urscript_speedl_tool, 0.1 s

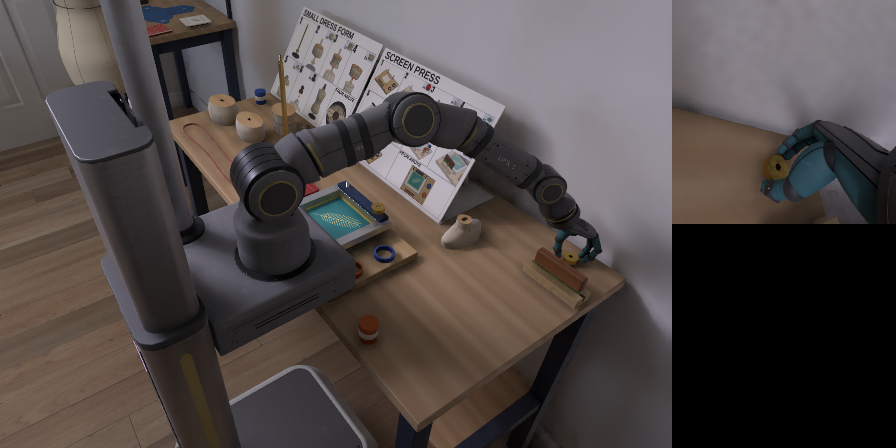R 504 742 781, 0 100 0, 100 0 -9, 38, tips 13 15 104, 18 65 105, 4 66 105. Base. Camera 762, 0 64 77, 100 0 0

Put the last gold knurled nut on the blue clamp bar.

speedl(in_tool([0.000, 0.000, 0.000, 0.00, 0.00, 0.00]), a=5)
rq_move(158)
set_thumb([0.003, 0.021, 0.000])
set_index([0.000, -0.018, 0.000])
set_middle([0.000, -0.010, 0.000])
set_base([0.000, 0.000, 0.00])
